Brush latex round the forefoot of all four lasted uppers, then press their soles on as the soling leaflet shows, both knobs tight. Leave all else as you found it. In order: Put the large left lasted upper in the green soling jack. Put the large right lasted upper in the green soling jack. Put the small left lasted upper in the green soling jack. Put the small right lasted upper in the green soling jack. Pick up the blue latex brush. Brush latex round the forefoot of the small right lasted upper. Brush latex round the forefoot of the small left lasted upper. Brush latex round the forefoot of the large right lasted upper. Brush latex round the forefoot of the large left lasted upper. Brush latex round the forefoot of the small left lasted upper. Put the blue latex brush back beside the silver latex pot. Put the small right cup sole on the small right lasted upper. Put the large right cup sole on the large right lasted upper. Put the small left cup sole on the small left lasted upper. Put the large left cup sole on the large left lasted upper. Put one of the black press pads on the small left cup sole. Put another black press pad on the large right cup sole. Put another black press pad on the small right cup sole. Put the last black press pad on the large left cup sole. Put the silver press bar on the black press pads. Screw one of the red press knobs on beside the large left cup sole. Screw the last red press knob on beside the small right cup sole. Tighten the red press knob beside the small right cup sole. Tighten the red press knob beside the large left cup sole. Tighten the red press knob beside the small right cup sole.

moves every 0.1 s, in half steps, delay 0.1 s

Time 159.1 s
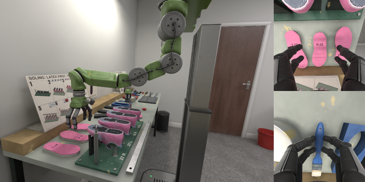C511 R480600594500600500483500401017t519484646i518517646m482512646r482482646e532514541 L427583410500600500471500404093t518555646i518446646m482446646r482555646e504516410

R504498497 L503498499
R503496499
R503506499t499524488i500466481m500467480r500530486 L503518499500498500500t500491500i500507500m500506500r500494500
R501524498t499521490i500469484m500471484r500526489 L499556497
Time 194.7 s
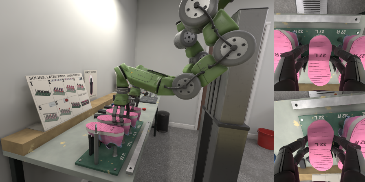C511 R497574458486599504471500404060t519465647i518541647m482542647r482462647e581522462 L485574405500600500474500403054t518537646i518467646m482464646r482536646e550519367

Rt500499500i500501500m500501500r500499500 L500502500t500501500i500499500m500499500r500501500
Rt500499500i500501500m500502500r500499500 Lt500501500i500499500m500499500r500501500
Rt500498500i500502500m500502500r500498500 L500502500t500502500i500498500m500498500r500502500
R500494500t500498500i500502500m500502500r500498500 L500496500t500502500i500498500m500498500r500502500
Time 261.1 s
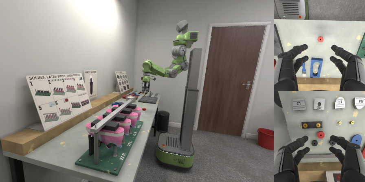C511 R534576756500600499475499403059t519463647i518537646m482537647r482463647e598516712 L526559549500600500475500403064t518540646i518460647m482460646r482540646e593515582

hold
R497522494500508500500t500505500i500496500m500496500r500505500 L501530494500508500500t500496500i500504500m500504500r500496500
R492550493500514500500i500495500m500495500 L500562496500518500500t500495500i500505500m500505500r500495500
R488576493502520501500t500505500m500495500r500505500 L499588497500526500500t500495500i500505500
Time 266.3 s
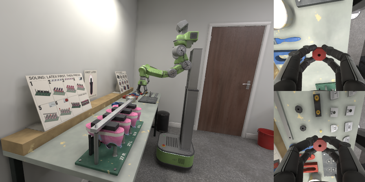C511 R538562728499600501598501481009t520490645i518515645m482517646r482486646e607520698 L517571580500600499597500474011t519513645i518485646m482484645r482514646e594513589

R512458461498424499500 L496470548500420500500
R513460464498430499500 L497470551500418500500
R510464469498438499500 L498470549502418501500
R508474477501450498500 L498470549502418501500i501531484m501528486r501470485
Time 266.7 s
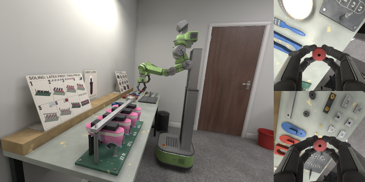C511 R541554721499600500595501531009t520490645i518515645m482517646r482486646e609517696 L516565590500600500595500531011t519513645i518486646m482484645r482514646e593507590

R505482482500466500500 L501472548500420500500t499481490i501531484m501528485r501470485
R505490491498482499500 L501470548500420500500i501531484m501528485r501470485
Rt498513494i501479490m501479490r501522490 L501468548502418501500i501530484m501528485r501470484
R503500499t498512494i501480491m501479491r501521491 L499468547502418501500i501530484m501528485r501470484
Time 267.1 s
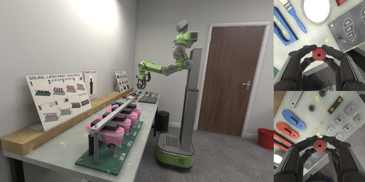C511 R541552719500600500589500547009t520490645i518515645m482517646r482486646e609516695 L516559600500600500563500578011t519513645i518486646m482484645r482514646e593503592

Ri501479491m501479491r501522490 L499470547500420500500i501530484m501528485r501470484
Rt498513494i501479491m501479491r501522490 L499472543500426500500i501530484m501528485r501470484
Ri501480491m501479491r501522490 L498476540500432500500i501530484m501528485r501470484
Ri501480491m501479491r501522490 L499480531502446501500i501530484m501528485r501470484
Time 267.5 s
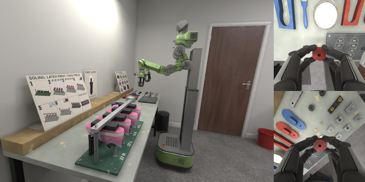C511 R541552719500600500589500546010t520489645i518515646m482517646r482486646e609516695 L515553609500600499515501599011t519513645i518486646m482484645r482514646e590502594

Ri501480491m501479491r501522490 L500486521503462499500i501530484m501528485r501470484
Ri501480491m501479491r501522490 L501492510501480498500i501530484m501528485r501470484
Ri501480491m501479491r501522490 Li502530484m502528485r502470484
Ri501480491m501479491r501522490 Li502530484m502528485r502470484
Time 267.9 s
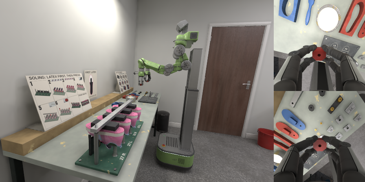C511 R541552719500600500589500546010t520489645i518515646m482517646r482486646e610516695 L515552612501600500497500600011t519513645i518486646m482484645r482514646e589501595

Ri501480491m501479491r501522490 Li502530484m502528485r502470484e495538502
Ri501480491m501479491r501522490 Li502530484m502528485r502470484e495540502
Ri501480491m501479491r501522490 Li502530484m502528485r502470484
Ri502480491m502479491r502522490 Li502530484m502528485r502470484
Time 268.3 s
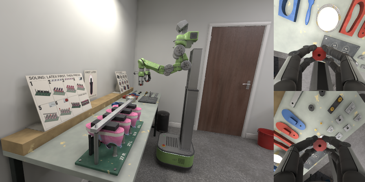C511 R541552719500600500589500546010t520489645i518515646m482517646r482486646e610516695 L515552612501600500498500600011t519513645i518486646m482484645r482514646e589502595

Ri502480491m502479491r502522490 Li502530484m502528485r502470484 B500502500
Ri502480491m502479491r502522490 Li502530484m502528485r502470484 B500505500
Ri502480491m502479491r502522490 L501498498i502530484m502528485r502470484 B499510500
Ri502480491m502479491r502522490 Li502530484m502528485r502470484 B499515500
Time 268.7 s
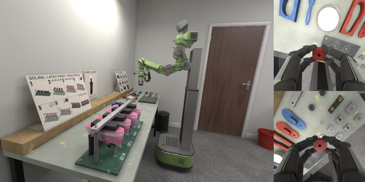C511 R541552717500600499589500546010t520489645i518515646m482517646r482486646e609516693 L515552611501600500498500600011t519513645i518486646m482484645r482514646e588502593

Ri502480491m502479491r502522490 Li502530484m502528485r502470484 B498519500
Ri502480491m502479491r502522490 Li502530484m502528485r502470484 B498523500
Ri502480491m502479491r502522490 Li502530484m502528485r502470484 B498527500
Ri502480491m502479491r502522490 Li502530484m502528485r502470484 B498532500
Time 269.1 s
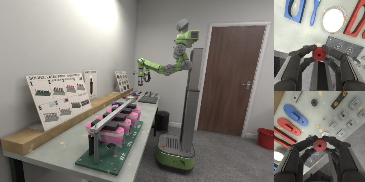C511 R539552708500600500589500546010t520489645i518515646m482517646r482486646e608516684 L513552602501600500498500600011t519513645i518486646m482484645r482514646e587502584

Ri502480491m502479491r502522490 Li502530484m502528485r502470484 B497535500
Ri502480491m502479491r502522490 Lt498481490i502530484m502528485r502470484 B497539500
Ri502480491m502479491r502522490 Li502530484m502528485r502470484 B497543500
Ri502480491m502479491r502522490 Li502530484m502528485r502470484 B497547500
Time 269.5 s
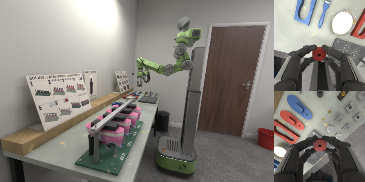C511 R536552693500600499589500546010t520489645i518515646m482517646r482486646e605516669 L510552586501600500498500600011t518513645i518486646m482484645r482514646e584502569

Ri502480491m502479491r502522490 Li502530484m502528485r502471484 B496550500
Ri502480491m502479491r502522490 Li502530484m502528485r502471484 B496553500
Ri502480491m502479491r502522490 Li502530484m502528485r502471484 B496556500
Ri502480491m502479491r502522490 Li502530484m502528485r502471485 B496558501
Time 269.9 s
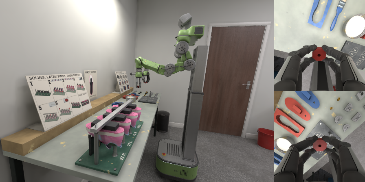C511 R532552671500600500589500546010t520489645i518515646m482517646r482486646e601516647 L506552565501600500498500600011t518513645i518486646m482484645r482514646e580502548

Ri502480491m502479491r502522490 Li502530484m502528485r502471485 B495561501
Ri502480491m502479491r502522490 Li502530484m502528485r502471485 B495563500
Ri502480491m502479491r502522490 Li502530484m502528485r502471485 B495565500
Ri502480491m502479491r502522490 Li502530484m502528485r502471485 B495567500
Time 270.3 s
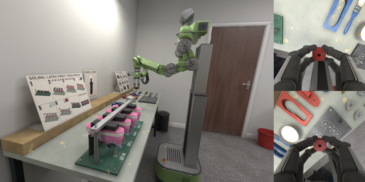C511 R528552646500600500589500546010t520489645i518515646m482517646r482486646e596516622 L501552540501600500498500600011t518513645i518486646m482484645r482514646e575502522

Ri502480491m502479491r502522490 Li502530484m502528485r502471485 B495569500
Ri502480491m502479491r502522490 Li502530484m502528485r502471485 B495570500
Ri502480491m502479491r502522490 Li502530484m502528485r502471485 B495572500
Ri502480491m502479491r502522490 Li502530484m502528485r502471485 B494573500
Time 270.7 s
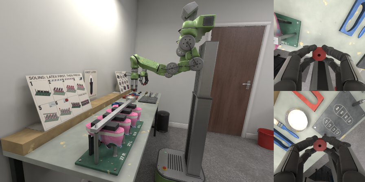C511 R522552617500600500589500546010t520489645i518515646m482517646r482486646e591516594 L496552511501600500498500600011t518513645i518486646m482484645r482514646e570502494

Ri502480491m502479491r502522490 Li502530484m502528485r502471485 B494573500
Ri502480491m502479491r502522490 Li502530484m502528485r502471485 B494572500
Ri502480491m502479491r502522490 Li502530484m502528485r502471485 B495572500
Ri502480491m502479491r502522490 Li502530484m502528485r502471485 B495573500
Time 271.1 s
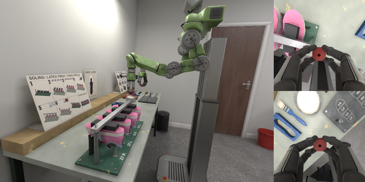C511 R517552588500600500589500546010t520489645i518515646m482517646r482486646e585516564 L491552481501600500498500600011t518513645i518486646m482484645r482514646e565502464

Ri502480491m502479491r502522490 Li502530484m502529485r502471485 B495572501
Ri502480491m502479491r502522490 Li502530484m502529485r502471485 B494571500
Ri502480491m502479491r502522490 Li502530485m502529485r502471485 B495570500
Ri502480491m502479491r502522490 Li502530485m502528485r502471485 B495570500
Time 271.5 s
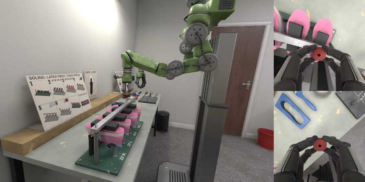C511 R511552559500600500589500546010t520489645i518515646m482517646r482486646e580516535 L485552452501600500498500600011t518513645i518486646m482484645r482514646e559502435

Ri502480491m502479491r502522490 Li502530485m502529485r502471485 B495568501
Ri502480491m502479491r502522490 Li502530484m502529485r502471485 B494566500
Ri502480491m503479491r502522490 Li502530484m502529484r502471485 B495564500
Ri503480491m503479491r503522490 Li502530484m502529484r502471485 B496561500
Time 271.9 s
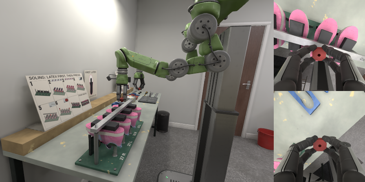C511 R506552531500600500589500546010t520489645i518515646m482517646r482486646e575516508 L480552425501600500497500600011t518513645i518486646m482484645r482514646e554502408

Ri503480491m503479491r503522490 L503498502499500502500i502530484m502529484r502471485 B496559500
Ri503480491m503479491r503522490 Li502530484m502529485r502471485 B496556500
Ri503480491m503479491r503522490 Li502530484m502529485r502471485 B496553500
R503498502i503480491m503479491r503522490 Li502530484m502529484r502471485 B496551500
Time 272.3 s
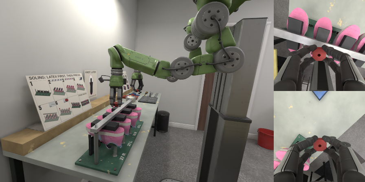C511 R502552508500600500589500546010t520489645i518515646m482517646r482486646e570516485 L476552402500600500497500600011t518513645i518486646m482484645r482514646e550502385

Ri503480491m503479491r503522490 Li502530484m502529484r502471485 B496547500
Ri503480491m503479491r503522490 Li502530484m502529484r502471485 B497544500
Ri503480491m503479491r503522490 Li502530484m502529484r502471485 B497540500
Ri503480491m503479491r503522490 Li502530484m502529484r502471485 B497537500
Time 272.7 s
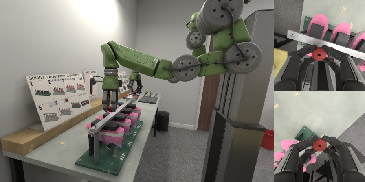C511 R499551490500600500589500546010t520489645i518515646m482517646r482486646e567516467 L473552384500600500497500600011t518513645i518486646m482484645r482514646e547502367

Ri503480491m503479491r503522490 L503498504i502530484m502529484r502471485 B497532500
Rt497513494i503480491m503479491r503522490 Li502530484m502529484r502471485 B498528500
Ri503480491m503479491r503522490 Li502530484m502529484r502471485 B498524500
Ri503480491m503479491r503522490 Li502530484m502529484r502471485 B499520500
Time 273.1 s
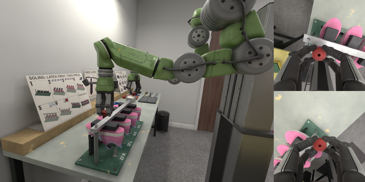C511 R497551478500600500589500546010t519489646i518515646m482517646r482486646e565516455 L471552372500600500497500600011t518513645i518486646m482484645r482514646e545502355

Ri503480491m503479491r503522490 Li502530484m502529484r502471485 B499516500
Ri503480491m503479491r503522490 Li502530484m502529484r502471485 B499512500
Ri503480491m503479491r503522490 Li502530484m502529484r502471485 B499507500
Ri503480491m503479491r503522490 Li502530484m502529484r502471485
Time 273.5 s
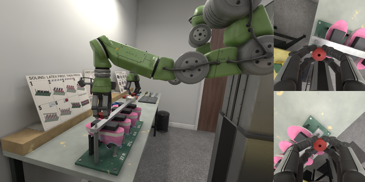C511 R496552473500600500589500546010t519489646i518515646m482517646r482486646e564516450 L470552367500600500497500600011t518513645i518486646m482484645r482514646e544502350

Ri503480491m503479491r503522490 Li502530484m502529484r502471485
Ri503480491m503479491r503522490 Li502530484m502529484r502471485
Ri503480491m503479491r503522490 Li502530484m502529484r502471485
Ri503480491m503479491r503522490 Li502530484m502529484r502471485
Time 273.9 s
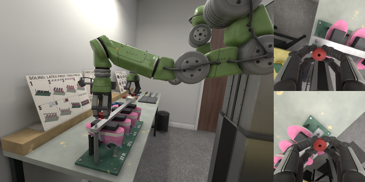C511 R496552474500600500589500546010t519489646i518515646m482517646r482486646e564516450 L470552367500600500497500600011t518513645i518486646m482484645r482514646e544502350

Ri503480491m503479491r503522490 Li502530484m502529484r502471485
Ri503480491m503479491r503522490 Li502530484m502529484r502471485
Ri503480491m503479491r503522490 Li502530484m502529484r502471485
Ri503480491m503479491r503522490 Li502530484m502529484r502471485
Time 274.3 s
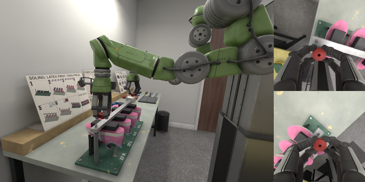C511 R496552473500600500589500546010t519489646i518515646m482517646r482486646e564516450 L470552367500600500497500600011t518513645i518486646m482484645r482514646e544502350

Ri503480491m503479491r503522490 Li502530484m502529484r502471485
Ri503480491m503479491r503522490 Li502530484m502529484r502471485
Ri503480491m503479491r503522490 Li502530484m502529484r502471485
Ri503480491m503479491r503522490 Li502530484m502529484r502471485
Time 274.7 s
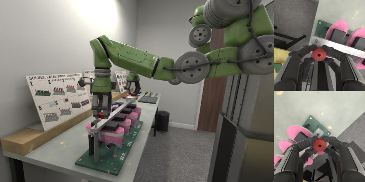C511 R496552473500600500589500546010t519489646i518515646m482517646r482486646e564516450 L470552367500600500497500600011t518513645i518486646m482484645r482514646e544502350

Ri503480492m503479491r503522490 Li502530484m502529484r502471485
Ri503480492m503479491r503522490 Li502530484m502529484r502471485
Ri503480491m503479491r503522490 Li502530484m502529484r502471485
R497502505i503480491m503479491r503522490 L493502496i502530484m502529484r502471485
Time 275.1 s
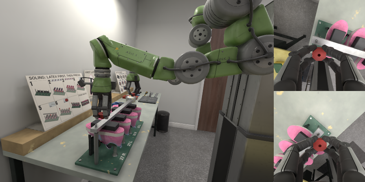C511 R496552473500600500589500546010t519489646i518515646m482517646r482486646e564516450 L470552367500600500497500600011t518513645i518486646m482484645r482514646e544502350

R487508516i503480491m503479491r503522490 L475508488i502530484m502529484r502471485
R480514519i503480491m503479491r503522490 L468514484i502530484m502529484r502471485
R485518515i503480491m503479491r503522490 L475522488502498501500i502530484m502529484r502471485
R493514508i503480491m503479491r503522490 L488520493i502530484m502529484r502471485
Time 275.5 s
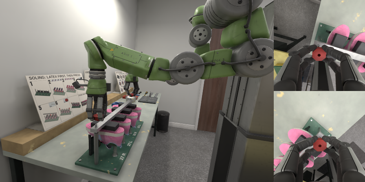C511 R492554476500600499589500546010t519489646i518515646m482517646r482486646e561517452 L464555365501600500497500600011t518513645i518486646m482484645r482514646e539503350

Ri503480491m503479491r503522490 L498510495i502530484m502529484r502471485
Ri503480491m503479491r503522490 L504498497499500502500i502530484m502529484r502471485
R505498498i503480491m503479491r503522490 Li502530484m502529484r502471485
Ri503480491m503479491r503522490 Li502530484m502529484r502471485
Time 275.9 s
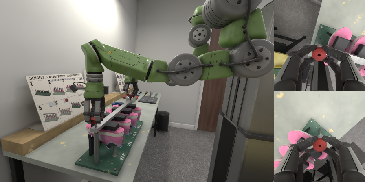C511 R492555477500600500589500546010t519489646i518515646m482517646r482486646e561518452 L464556364500600500496500600011t518513645i518486646m482484645r482514646e539504350

Ri503480491m503479491r503522490 Li502530484m502529484r502471485
Ri503480491m503479491r503522490 Li502530484m502529484r502471485
R498500499i503480491m503479491r503522490 L500500500i502530484m502529484r502471485
Ri503480491m503479491r503522490 Li502530484m502529484r502471485
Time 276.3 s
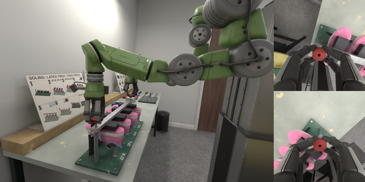C511 R492555477500600500589500546010t519489646i518515646m482517646r482486646e560518452 L464556364500600500496500600011t518513645i518486646m482484645r482514646e539504350

Ri503480491m503479491r503522490 L503500499i502530484m502529484r502471485
Ri503480491m503479491r503522490 Li502530484m502529484r502471485
Ri503480491m503479491r503522490 Li502530484m502529484r502471485
Ri503480491m503479491r503522490 Li502530484m502529484r502471485
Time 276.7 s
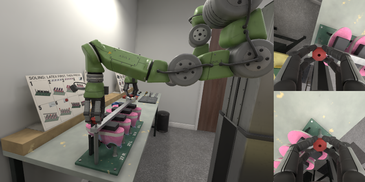C511 R492555477500600500589500546010t519489646i518515646m482517646r482486646e560518452 L464556364500600500496500600011t518513645i518486646m482484645r482514646e539504350

R503502499501498498500i503480491m503479491r503522490 Li502530484m502529484r502471485
Ri503480491m503479491r503522490 L503502499i502530484m502529484r502471485
R503506499i503480491m503479491r503522490 L503506499i502530484m502529484r502471485
R503508499i503480491m503479491r503522490 L503508499i502530484m502529484r502471485
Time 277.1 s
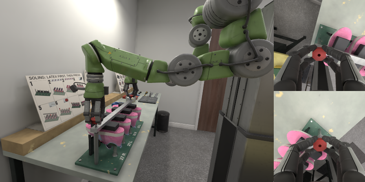C511 R492556477501600500588499547010t519489646i518515646m482517646r482486646e560519452 L464557364500600500497500600011t518513645i518486646m482484645r482514646e539504350

R503510499i503480491m503479491r503522490 L503508499i502530484m502529484r502471485
R503508499i503480491m503479491r503522490 L503508499i502530484m502529484r502471485
Ri503480491m503479491r503522490 Li502530484m502529484r502471485
Ri503480491m503479491r503522490 Li502530484m502529484r502471485
